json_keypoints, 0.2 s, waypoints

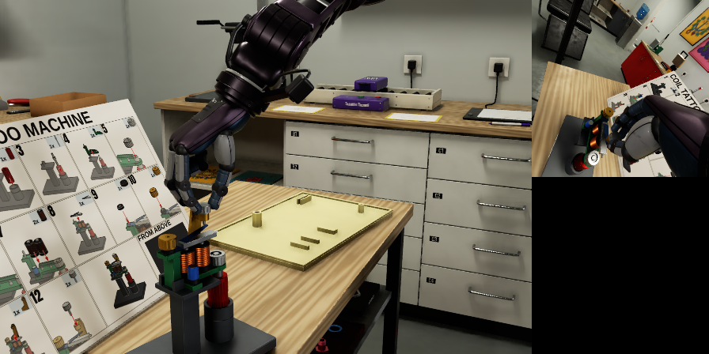R 595 35 195, -1 0 -100, 94 34 -1, 8, tips 12 29 104, 20 50 105, 5 49 104, -8 34 48, -18 34 44. Base. Camera 551 677 402, -4 -96 -27, -100 4 0
{"arm": {"points": [595.9, 35.1, 314.6, 581.7, 29.9, 194.7, 608.3, 39.5, 194.5], "thumb": [12.3, 28.5, 103.8], "index": [19.7, 49.9, 104.7], "middle": [4.7, 49.1, 104.3], "ring": [-8.3, 34.1, 48.2], "little": [-18.0, 34.1, 43.7]}, "base": [0.0, 0.0, 0.000]}

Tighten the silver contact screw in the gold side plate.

{"arm": {"points": [596.8, 35.1, 315.1, 586.4, 36.1, 195.1, 606.3, 34.3, 195.0], "thumb": [13.7, 37.5, 101.0], "index": [19.0, 44.8, 102.9], "middle": [4.5, 44.8, 102.6], "ring": [-8.0, 34.6, 47.5], "little": [-17.7, 34.0, 44.0]}, "base": [0.2, -0.1, 0.000]}
